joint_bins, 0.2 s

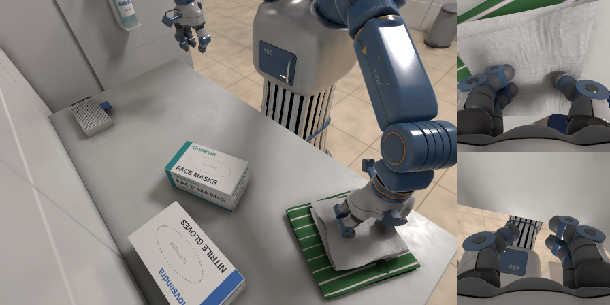R joints -31 41 -26 104 1 42 92, 470 -80 193, -1 7 -100, 14 -99 -7, 35, tips 0 -30 116, 15 28 118, -15 28 117. L joints 23 77 -63 38 -129 -65 85, 529 568 46, 5 3 -100, -76 65 -2, 45, tips 0 34 115, 14 -33 118, -16 -33 118. Torso joints 303. Camera 855 579 537, -38 -54 -75, -76 64 -8

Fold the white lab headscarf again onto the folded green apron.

128 128 128 128 128 128 128 80 128 128 128 128 128 128 128 128 128 125 125 127 133 128 128 126 107 128 128 128 129 127 128 128 128 128 128
